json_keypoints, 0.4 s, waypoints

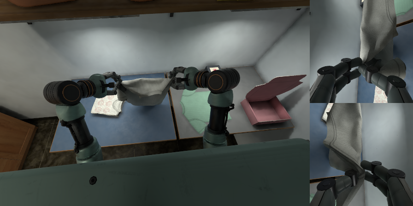R 486 -131 1194, 63 45 -63, 71 0 71, 0, tips 0 -2 141, 12 7 145, -12 9 145. L 488 121 1195, 63 -46 -63, -71 0 -70, 0, tips 0 3 142, 12 -7 145, -12 -7 145. Base. Camera 121 -7 1630, 49 -5 -87, -11 -99 0
{"right": {"points": [410.3, -185.9, 1269.7, 479.3, -131.4, 1187.4, 493.4, -131.5, 1201.6], "thumb": [0.0, -2.4, 141.2], "index": [11.5, 6.5, 144.8], "middle": [-11.5, 8.7, 145.2]}, "left": {"points": [412.5, 176.4, 1270.7, 480.6, 121.0, 1188.2, 494.8, 121.1, 1202.2], "thumb": [0.0, 3.2, 141.8], "index": [11.5, -6.8, 144.8], "middle": [-11.5, -7.3, 144.6]}, "base": [0.0, 0.0, 0.000]}

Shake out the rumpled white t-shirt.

{"right": {"points": [449.4, -189.6, 1336.5, 538.6, -132.2, 1279.6, 547.8, -132.3, 1297.4], "thumb": [0.0, 13.1, 132.1], "index": [11.5, -7.7, 137.3], "middle": [-11.5, -7.9, 137.8]}, "left": {"points": [451.6, 180.4, 1336.7, 539.8, 121.8, 1279.4, 549.1, 121.9, 1297.2], "thumb": [0.0, -12.7, 132.5], "index": [11.5, 7.8, 137.6], "middle": [-11.5, 8.5, 136.7]}, "base": [-0.5, -0.2, 0.000]}
